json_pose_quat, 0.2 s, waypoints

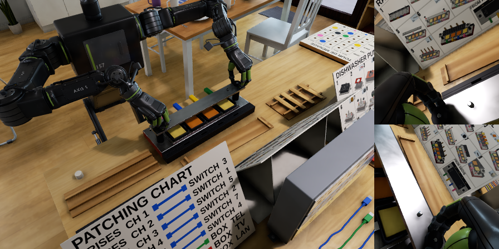R 451 21 121, 0 0 -100, 76 65 0, 21, tips 16 29 124, 24 64 125, 6 65 126, -9 40 61, -21 39 55. L 426 402 121, 0 0 -100, -97 -23 0, 21, tips 17 -27 124, 24 -64 125, 7 -63 125, -10 -40 61, -21 -40 55. Base. Camera 1068 -205 767, -61 34 -71, 53 85 -5
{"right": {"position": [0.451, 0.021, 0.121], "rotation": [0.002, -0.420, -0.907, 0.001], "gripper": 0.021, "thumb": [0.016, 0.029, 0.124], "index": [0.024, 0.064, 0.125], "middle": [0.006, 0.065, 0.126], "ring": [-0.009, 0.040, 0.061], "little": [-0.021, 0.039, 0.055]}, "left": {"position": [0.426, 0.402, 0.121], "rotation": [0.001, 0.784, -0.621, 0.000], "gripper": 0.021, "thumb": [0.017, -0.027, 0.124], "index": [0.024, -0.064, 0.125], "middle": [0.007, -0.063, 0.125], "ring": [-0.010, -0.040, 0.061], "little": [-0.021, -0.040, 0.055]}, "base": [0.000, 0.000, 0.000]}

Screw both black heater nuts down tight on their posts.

{"right": {"position": [0.452, 0.021, 0.122], "rotation": [0.002, -0.591, -0.807, 0.001], "gripper": 0.006, "thumb": [0.017, 0.048, 0.118], "index": [0.023, 0.055, 0.122], "middle": [0.005, 0.053, 0.121], "ring": [-0.010, 0.040, 0.059], "little": [-0.021, 0.039, 0.054]}, "left": {"position": [0.426, 0.403, 0.119], "rotation": [0.001, 0.647, -0.762, 0.001], "gripper": 0.007, "thumb": [0.016, -0.045, 0.118], "index": [0.022, -0.051, 0.121], "middle": [0.006, -0.056, 0.122], "ring": [-0.010, -0.040, 0.059], "little": [-0.020, -0.040, 0.054]}}
